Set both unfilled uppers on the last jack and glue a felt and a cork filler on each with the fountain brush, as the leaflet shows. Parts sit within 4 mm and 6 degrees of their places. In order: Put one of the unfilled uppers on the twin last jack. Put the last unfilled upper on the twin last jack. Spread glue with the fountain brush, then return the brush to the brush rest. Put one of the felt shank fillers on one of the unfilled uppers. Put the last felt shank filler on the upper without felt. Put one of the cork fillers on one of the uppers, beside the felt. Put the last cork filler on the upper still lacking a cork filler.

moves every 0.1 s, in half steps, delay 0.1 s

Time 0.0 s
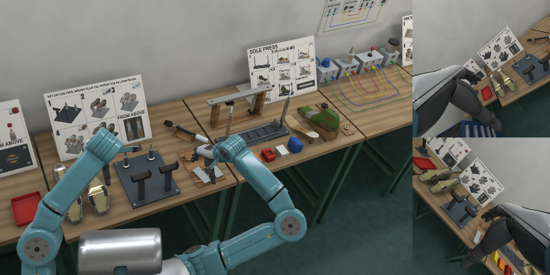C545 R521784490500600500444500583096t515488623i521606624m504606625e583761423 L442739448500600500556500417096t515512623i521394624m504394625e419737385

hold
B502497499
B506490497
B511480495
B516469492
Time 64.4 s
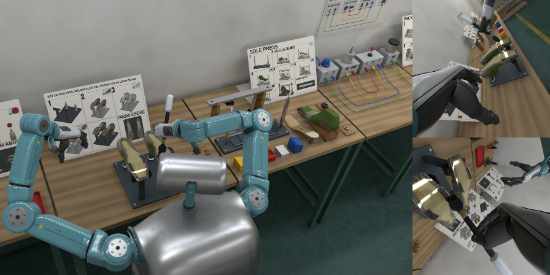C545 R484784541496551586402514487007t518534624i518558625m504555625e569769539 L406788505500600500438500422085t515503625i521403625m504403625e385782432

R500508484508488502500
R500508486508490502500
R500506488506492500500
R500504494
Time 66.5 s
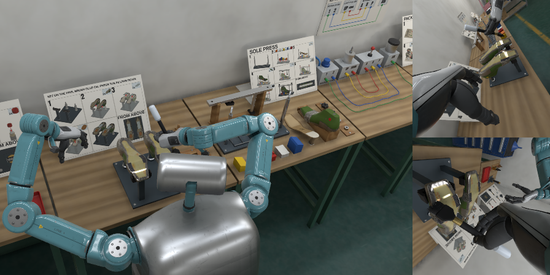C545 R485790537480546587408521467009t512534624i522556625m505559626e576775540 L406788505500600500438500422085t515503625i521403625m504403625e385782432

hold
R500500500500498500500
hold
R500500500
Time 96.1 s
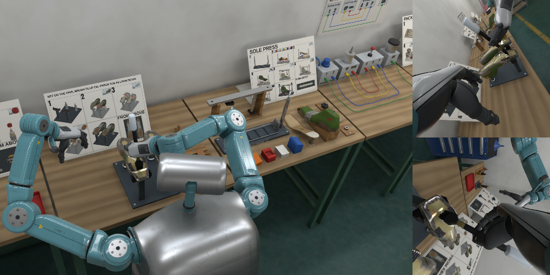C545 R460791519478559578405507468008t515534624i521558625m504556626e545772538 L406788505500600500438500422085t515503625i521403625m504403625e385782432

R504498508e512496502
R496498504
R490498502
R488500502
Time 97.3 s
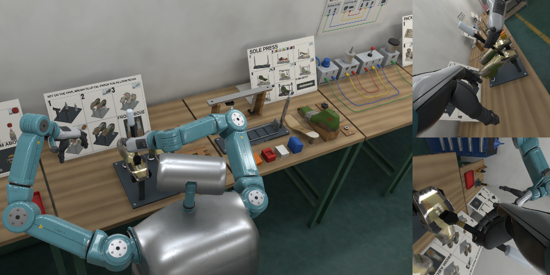C545 R457790524478559577406507468008t515534624i521558625m504556626e546772538 L406788505500600500438500422085t515503625i521403625m504403625e385782432

R498488502
R500484500
R498484504
R490488516
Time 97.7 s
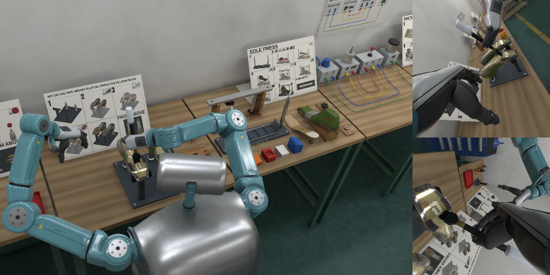C545 R456787525478559577406507468008t515534624i521558625m504556626e546771538 L406788505500600500438500422085t515503625i521403625m504403625e385782432

R485494528
R481500534
R479502536t503514496i499487495
R479504534
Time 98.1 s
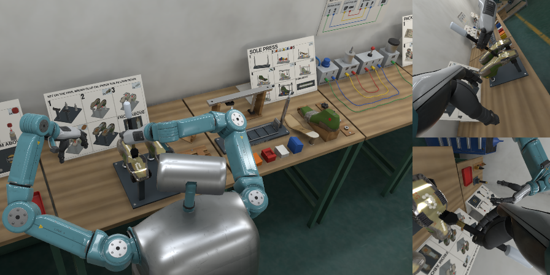C545 R453786530478559577405507468008t515534624i521558625m504556626e545772538 L406788505500600500438500422085t515503625i521403625m504403625e385782432

R483506532
R490504520
hold
hold
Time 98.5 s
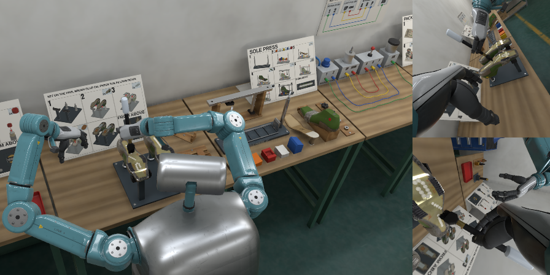C545 R450787537478559577406507468008t516533624i521558625m504556626e544775538 L406788506500600500438500422085t515503625i521403625m504403625e385782432

R500500500
hold
hold
R498504498
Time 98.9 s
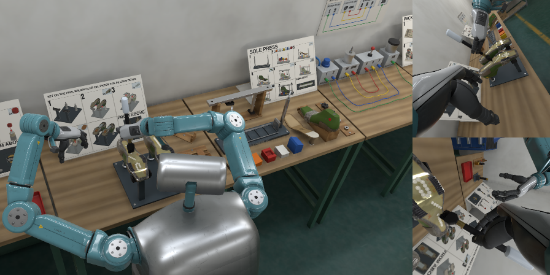C545 R450787537478559577405507468008t516533624i521558625m504556626e544775538 L406788505500600500438500422085t515503625i521403625m504403625e385782432

R498510498
R498514498
R500514500
R500510506
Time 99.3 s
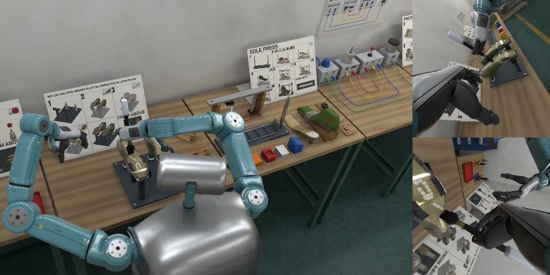C545 R449789537478559577406507468008t516533624i521558625m504556626e544776539 L406788505500600500438500422085t515503625i521403625m504403625e385782432

R502504510
R504500506
R508498500
R510498498
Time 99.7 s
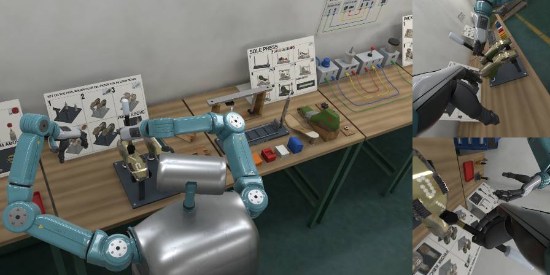C545 R450790538478559577406507468008t516533624i521558625m504556626e545777539 L406788505500600500438500422085t515503625i521403625m504403625e385782432

R512498500
R510498504
R506500508e510496502
R500502510
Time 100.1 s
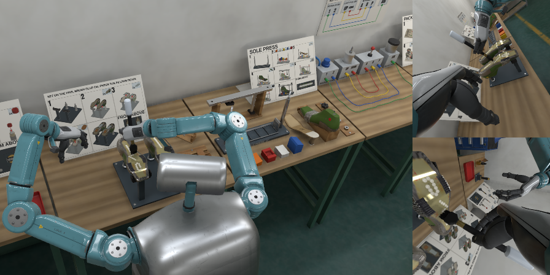C545 R452790538478559577406507468008t516533624i521558625m504556626e547777540 L406788505500600500438500422085t515503625i521403625m504403625e385782432

R494502514
R494500514
R494504512
R494504514
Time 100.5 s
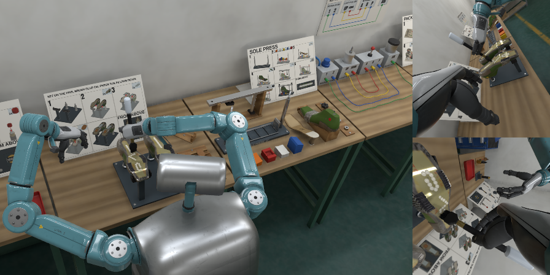C545 R451790541478559577406507468008t516533624i521558625m504556626e548777540 L406788505500600500438500422085t515503625i521403625m504403625e385782432

R492504514t502516495i499488495m500497498
R492504512
R492504512
R492506514
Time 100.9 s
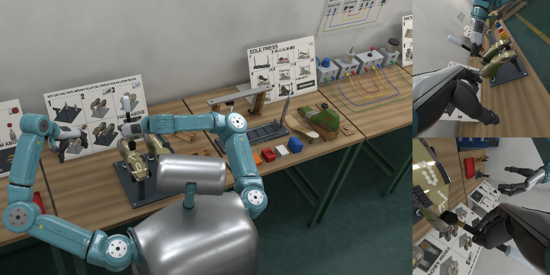C545 R450791544478559577405507468008t515534624i521558625m504556625e547778540 L406788505500600500438500422085t515503625i521403625m504403625e385782432

R492504514
R494504512
R494504512
R492504514
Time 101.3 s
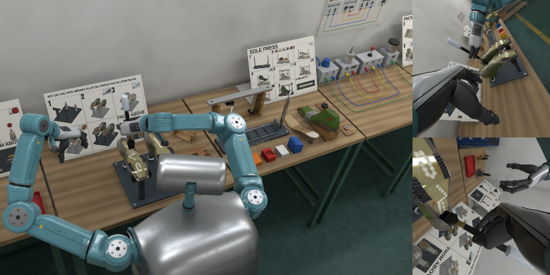C545 R448792547478559577406507468008t515534624i521558625m504556625e547779540 L406788505500600500438500422085t515503625i521403625m504403625e385782432

R492502514
R492502514
R492504514
R492504514
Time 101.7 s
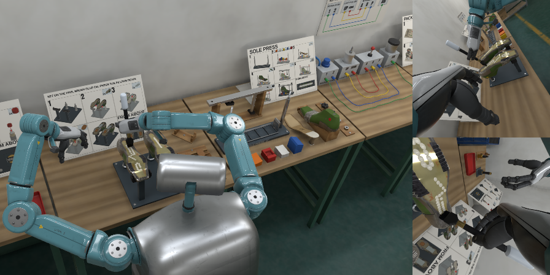C545 R447793550478559577405507468008t515534624i521558625m504556625e546780541 L406788505500600500438500422085t515503625i521403625m504403625e385782432

R492504514
R492504514
R492504514
R494502514
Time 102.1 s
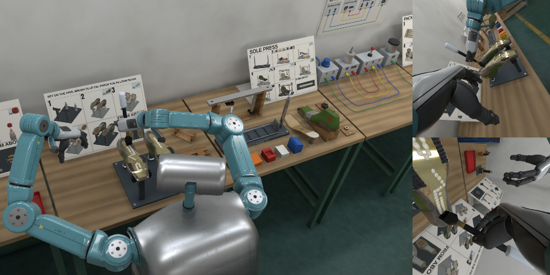C545 R445794553478559577406507468008t515534624i521558625m504556625e545781541 L406788505500600500438500422085t515503625i521403625m504403625e385782432

R494502512
R490502502
R486500494
R486500492
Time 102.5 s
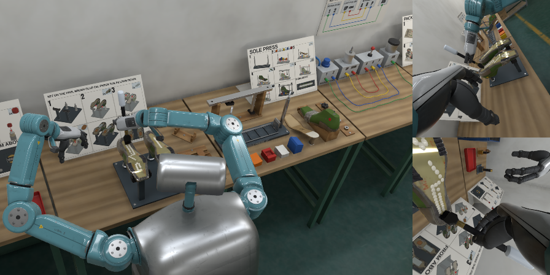C545 R443795555478559577406507468008t515534624i521558625m504556625e544782540 L406788505500600500438500422085t515503625i521403625m504403625e385782432

R486500492e490492492
R486500492
R490498490
R496502490
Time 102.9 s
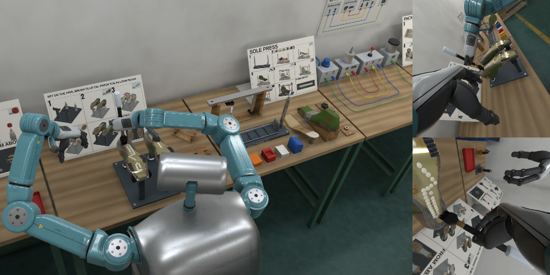C545 R440794553478559577406507468008t515534624i521558625m504556625e541780539 L406788505500600500438500422085t515503625i521403625m504403625e385781431

R502496488
R508492484
R510492486
R508496488
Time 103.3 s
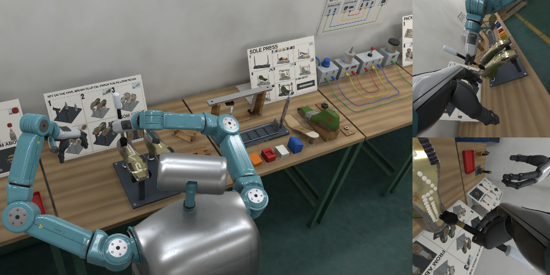C545 R441794550478559578406507468008t515534624i521558625m504556625e540780539 L406788505500600500438500422085t515503625i521403625m504403625e385781431

R508496488
R508494486
R506496486
R506498486
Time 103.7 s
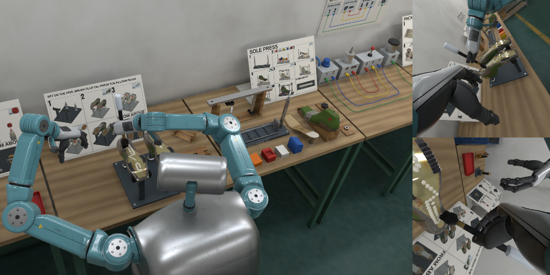C545 R442793548478559578406507468008t515534624i521558625m504556625e541779539 L406788505500600500438500422085t515503625i521403625m504403625e385781431

R508498486
R508496486m501497500
R506496486
R506496484
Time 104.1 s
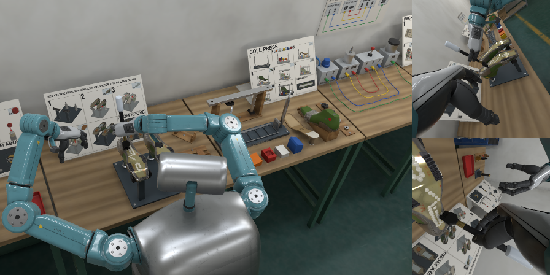C545 R444792545478559578405507468008t515534624i521558625m504556626e542779539 L406788505500600500438500422085t515503625i521403625m504403625e385781431

R508496486
R508496486
R508496486
R508496486
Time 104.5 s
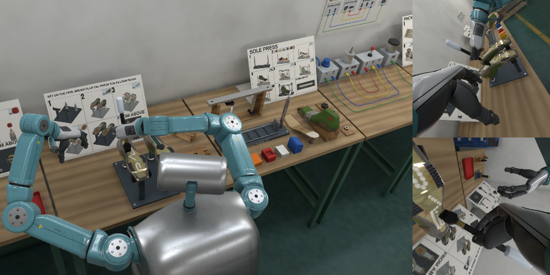C545 R445792541478559577406507468008t515534624i521558625m505556627e542778539 L406788505500600500438500422085t515503625i521403625m504403625e385781431

R508496486
R508496486
R506494486
R504490490
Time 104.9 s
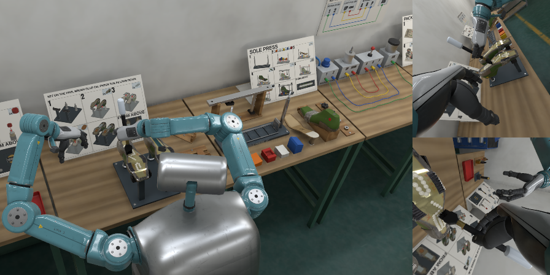C545 R447791538478559577405507468008t515534624i521558625m505556627e543777539 L406788505500600500438500422085t515503625i521403625m504403625e385781431

R500484496
R500482500
R500482500
R500488500
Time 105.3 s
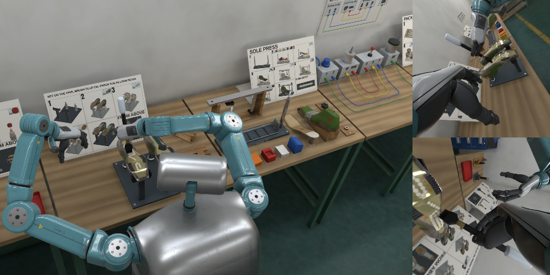C545 R447788538478559577406507468008t515534624i521558625m505556627e542775538 L406788505500600500438500422085t515503625i521403625m504403625e385781431

hold
hold
R510498504
R522494508
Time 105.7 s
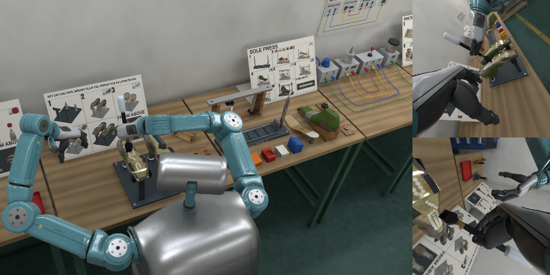C545 R447787538478559577406507468008t515534624i521558625m505556627e542775538 L406788505500600500438500422085t515503625i521403625m504403625e385781431

R530494511e532496507
R534494515500498500500 Le500506504
R538494515
R540500519m500496498
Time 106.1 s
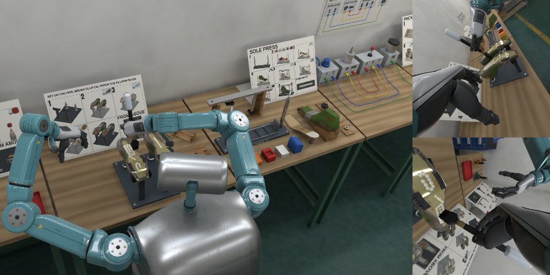C545 R454785540477559577406506467008t515534624i521558625m505556627e548775539 L406788505500600500438500422085t515503625i521403625m504403625e385781431

R544496521
R548498519
R546500519e550504507
R542504521 Le500500500
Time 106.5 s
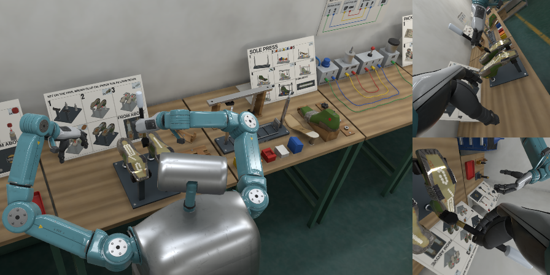C545 R464785544477559577406506467008t515534624i521558625m505556626e558777542 L406788505500600500438500422085t515503625i521403625m504403625e385782432

R540504519
R538502513
R530510511
R520508514
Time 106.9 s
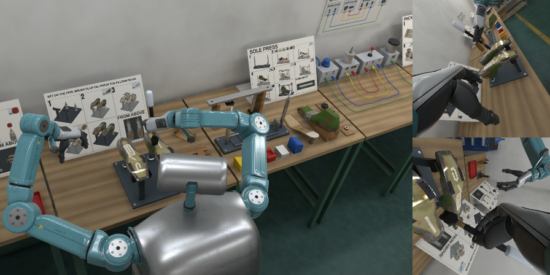C545 R473786548477559577406506467008t515534624i521558625m505556626e568778542 L406788505500600500438500422085t515503625i521403625m504403625e385782432

R512504506
hold
hold
hold
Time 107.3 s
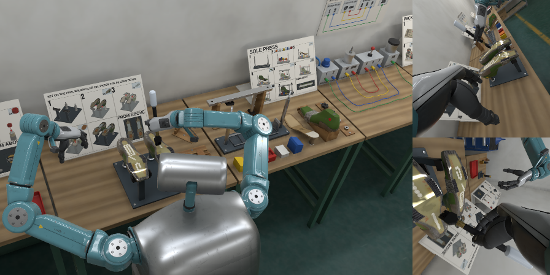C545 R475787549477559577406506467008t515534624i521558625m505556626e571779542 L406788505500600500438500422085t515503625i521403625m504403625e385782432

R500506500
R502510498
R502514498
R502514500
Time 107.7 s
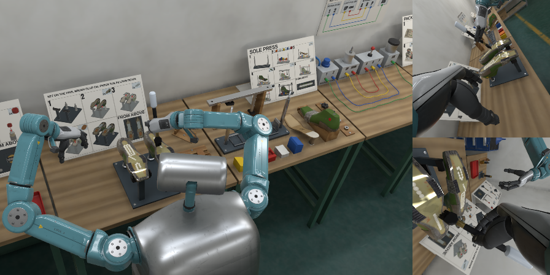C545 R475788549477559577406507467008t515534624i521558625m505556626e571780542 L406788505500600500438500422085t515503625i521403625m504403625e385782432

R500508506
R496504510
R492502514
R490502514t503516495i500489496
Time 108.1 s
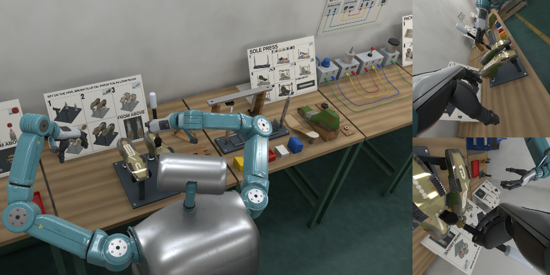C545 R474790550477559577406507467008t515534624i521558625m505556626e572781543 L406788505500600500438500422085t515503625i521403625m504403625e385782432

R492504514
R494504514
R494504514
R492504514
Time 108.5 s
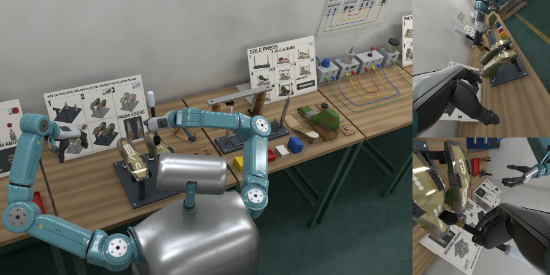C545 R473791554477559577406507467008t516534624i522558625m505556626e571782543 L406788505500600500438500422085t515503625i521403625m504403625e385782432

R492504514
R492504514
R492504514
R492502512
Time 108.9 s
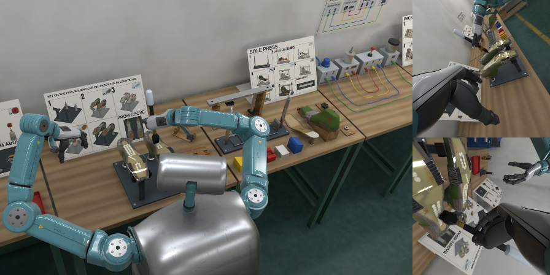C545 R471792557477559577406507467008t516534624i522558625m505556626e570783543 L406788505500600500438500422085t515503625i521403625m504403625e385782432

R494502512
R494504514
R494504514
R492502514
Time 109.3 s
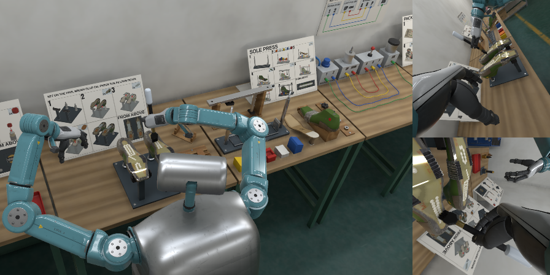C545 R470793560477559577406507467008t516534624i522558625m505556626e569784543 L406788505500600500438500422085t515503625i521403625m504403625e385782432

R492502514
R490504512
R490504514
R492502514
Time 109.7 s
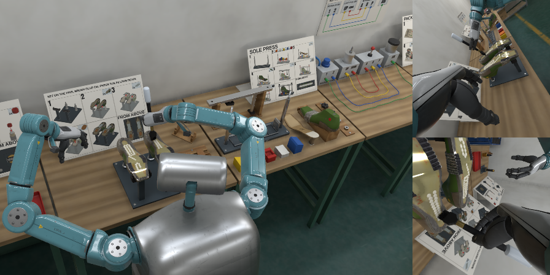C545 R468793563477559577406507467008t516534624i522558625m505556626e568785544 L406788505500600500438500422085t515503625i521403625m504403625e385782432

R494502514
R494504514
R502504512
R510500510
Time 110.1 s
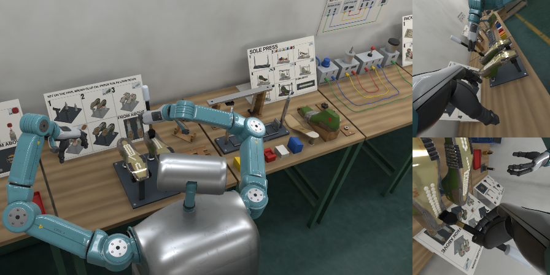C545 R467794566477559577406507467008t516534624i522558625m505556626e566786544 L406788505500600500438500422085t515503625i521403625m504403625e385782432

R514498508
R514500506
R514500506
R514498506
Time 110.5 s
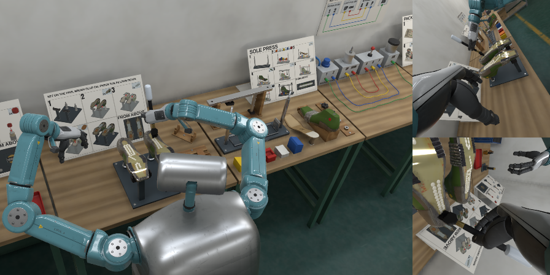C545 R470794568477559577406507467008t516534624i522558625m505556626e569786544 L406788505500600500438500422085t515503625i521403625m504403625e385782432

R510498498
R508496488
R508496486
R508496486
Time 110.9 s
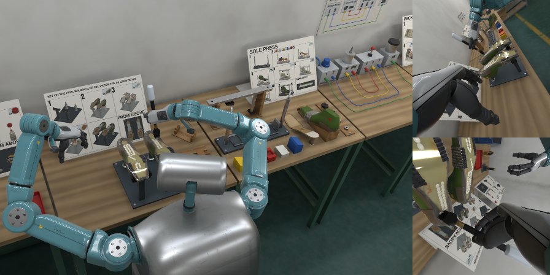C545 R472794566477559577406507467008t516534624i522558625m505556626e571787544 L406788505500600500438500422085t515503625i521403625m504403625e385782432

R506496486
R506494486t504516495i498489496m500496498
R508496486
R508498486
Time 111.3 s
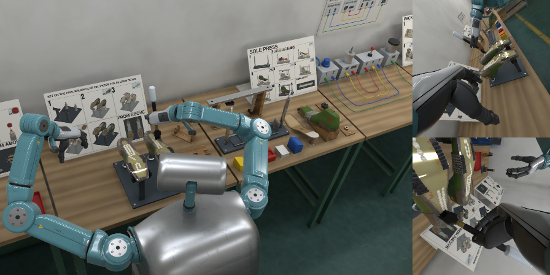C545 R473793563477559577406507467008t516534624i521558625m505556626e572786543 L406788505500600500438500422085t515503625i521403625m504403625e385782432

R508496486
R508496484
R508496484
R508496486
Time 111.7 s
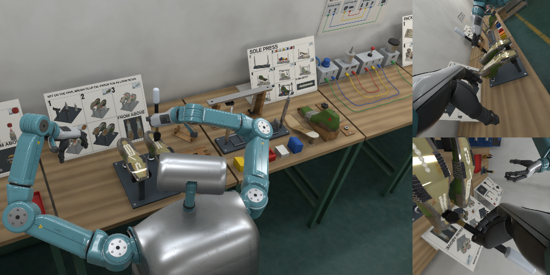C545 R475792560477559577406507467008t517534624i520559625m504556626e573785543 L406788505500600500438500422085t515503625i521403625m504403625e385782432

R508496488
R508496488t501515495
R508496484
R506494484
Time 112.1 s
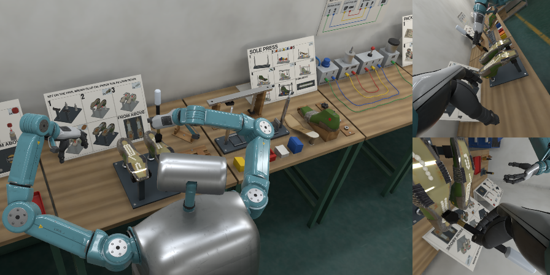C545 R477792557477559577406507467008t516534624i520559625m504556626e575785543 L406788505500600500438500422085t515503625i521403625m504403625e385782432

R506494484
R506496484
R508496486
R508496486
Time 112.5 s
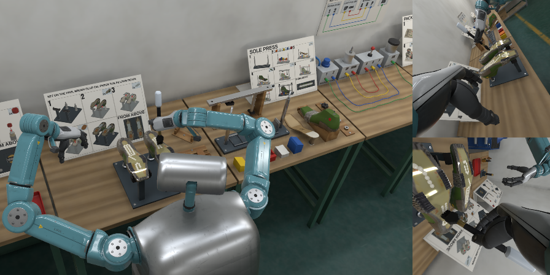C545 R478791554477559577406507467008t516534624i520559625m504556626e575784543 L406788505500600500438500422085t515503625i521403625m504403625e385782432

R508496486
R508496488
R504492494e506488498
R502486498 Le500500500
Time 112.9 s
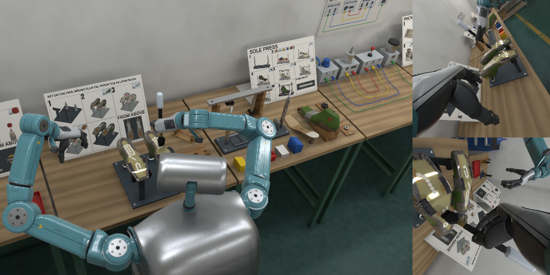C545 R479790551477559577406507467008t516534624i520559625m504556626e576783542 L406788505500600500438500422085t515503625i521403625m504403625e385782432

R500486500
R500484498
R500494498
hold
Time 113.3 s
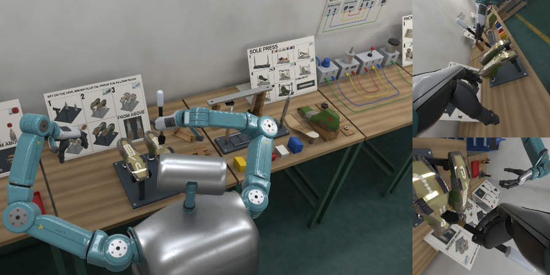C545 R480787551477559577406507467008t516534624i520559625m504556626e577780542 L406788505500600500438500422085t515503625i521403625m504403625e385782432

hold
R502498500
R502498498
R508496486t500515495
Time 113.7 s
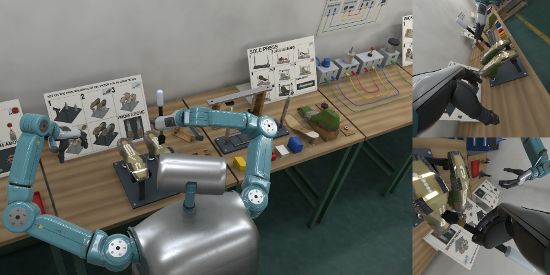C545 R480787551477559577406507467008t516534624i520559625m504556626e576780542 L406788505500600500438500422085t515503625i521403625m504403625e385782432

R513492470
R517494464
R517498464
R519502464
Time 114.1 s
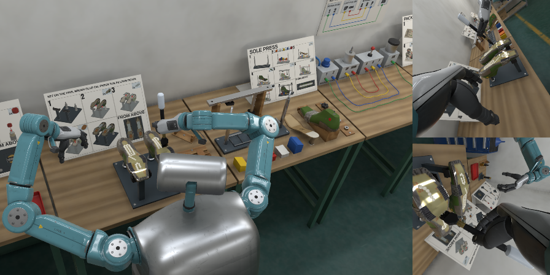C545 R482786545477559577406506467008t515534624i520558625m504556626e578779541 L406788505500600500438500422085t515503625i521403625m504403625e385782432

R517506466
R512510478
R504512492
R500514500
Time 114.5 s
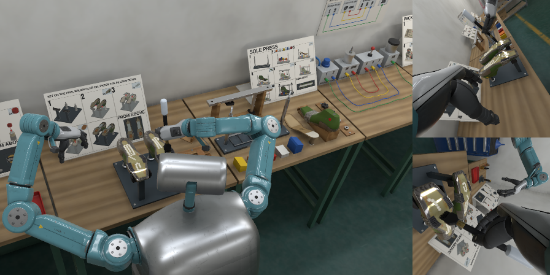C545 R485787539477559577406506467008t515534624i520558625m504556626e579778541 L406788505500600500438500422085t515503625i521403625m504403625e385782432

R498514502
R494508500
R490502500
R486500500
